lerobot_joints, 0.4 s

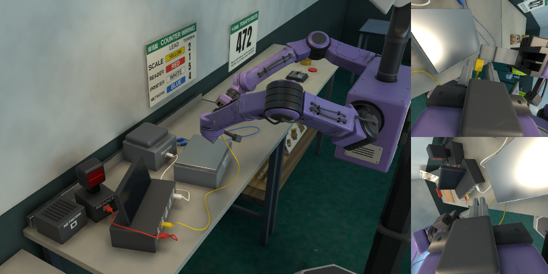R joints 107 0 61 71 -46 -28 69, 586 187 240, 28 67 -69, -2 -71 -70, 3. L joints 139 46 15 103 27 -39 -35, 553 203 233, 31 -74 -60, -28 -68 68, 32. Torso joints 847. Base. Camera -75 1326 992, 44 -73 -52, -85 -52 1
{"right_j1.pos": 106.9, "right_j2.pos": 0.3, "right_j3.pos": 61.5, "right_j4.pos": 70.8, "right_j5.pos": -45.5, "right_j6.pos": -28.1, "right_j7.pos": 68.6, "right_grip.pos": 4, "left_j1.pos": 139.0, "left_j2.pos": 45.9, "left_j3.pos": 14.6, "left_j4.pos": 103.3, "left_j5.pos": 27.3, "left_j6.pos": -38.6, "left_j7.pos": -35.0, "left_grip.pos": 34, "t1.pos": 846.7, "forward.pos": 0.0, "left.pos": 0.0, "turn_left.pos": 0.0}

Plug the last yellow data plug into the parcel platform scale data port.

{"right_j1.pos": 106.8, "right_j2.pos": 0.3, "right_j3.pos": 61.6, "right_j4.pos": 70.7, "right_j5.pos": -45.5, "right_j6.pos": -28.1, "right_j7.pos": 68.5, "right_grip.pos": 0, "left_j1.pos": 138.4, "left_j2.pos": 45.8, "left_j3.pos": 15.1, "left_j4.pos": 103.4, "left_j5.pos": 27.3, "left_j6.pos": -37.8, "left_j7.pos": -35.5, "left_grip.pos": 34, "t1.pos": 846.8, "forward.pos": 0.0, "left.pos": 0.0, "turn_left.pos": 0.0}
